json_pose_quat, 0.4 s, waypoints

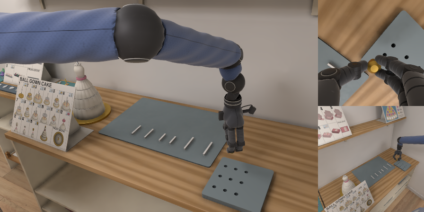R 713 -836 102, 1 0 -100, -80 -60 0, 13, tips 0 -17 175, 15 17 176, -15 19 177. Base. Camera -150 -1113 788, 72 49 -49, 52 -85 -10
{"arm": {"position": [0.713, -0.836, 0.102], "rotation": [0.000, -0.893, 0.449, -0.004], "gripper": 0.013, "thumb": [0.000, -0.017, 0.175], "index": [0.015, 0.017, 0.176], "middle": [-0.015, 0.019, 0.177]}, "base": [0.000, 0.000, 0.000]}

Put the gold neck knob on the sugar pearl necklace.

{"arm": {"position": [0.719, -0.750, 0.152], "rotation": [-0.005, -0.935, 0.355, -0.002], "gripper": 0.000, "thumb": [0.000, -0.004, 0.170], "index": [0.015, 0.008, 0.173], "middle": [-0.015, 0.006, 0.172]}}
